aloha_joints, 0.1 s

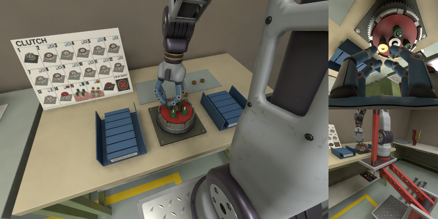R joints 1 12 128 11 51 121, 642 26 988, -17 15 -97, -64 -77 0, 28, tips 18 -21 146, 18 23 146, -18 10 143, -18 -10 143. Torso joints 406. Base. Head -19 49. Camera 287 165 1374, 62 -21 -76, -32 -95 0
[0.026, 0.209, 2.226, 0.185, 0.890, 2.111, 0.22, 0.018, -0.021, 0.146, 0.018, 0.023, 0.146, -0.018, 0.010, 0.143, -0.018, -0.010, 0.143, 0.406, 0.000, 0.000, 0.000, -0.331, 0.857]

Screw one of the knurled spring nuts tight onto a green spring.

[-0.025, 0.228, 2.201, 0.052, 0.935, 1.701, 0.21, 0.018, -0.021, 0.146, 0.018, 0.022, 0.147, -0.018, 0.018, 0.146, -0.018, -0.018, 0.146, 0.406, 0.000, 0.000, 0.000, -0.331, 0.857]
